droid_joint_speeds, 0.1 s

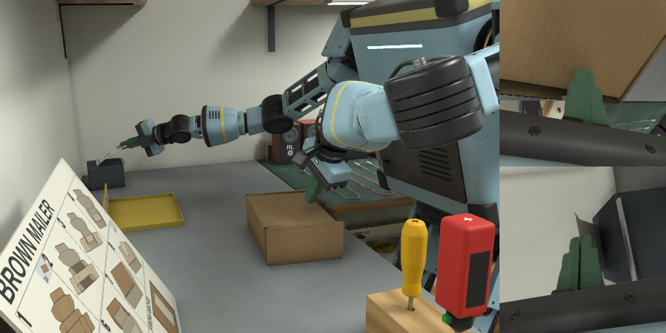R joints 46 50 -10 51 4 -16 -54, 608 -753 948, 80 -54 -26, -30 1 -95, 0. L joints 98 23 -105 128 58 -54 119, 297 -46 926, 5 -50 -87, 9 -86 50, 0. Torso joints 478. Base. Camera 753 798 1230, -34 -91 -24, -93 36 -3

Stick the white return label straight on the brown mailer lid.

[-0.10, -0.15, 0.40, 0.08, -0.32, 0.16, 0.09, 1.00, 0.00, 0.00, 0.00, 0.00, 0.00, 0.00, 0.00, 1.00, 0.000, 0.000, 0.000, 0.00]
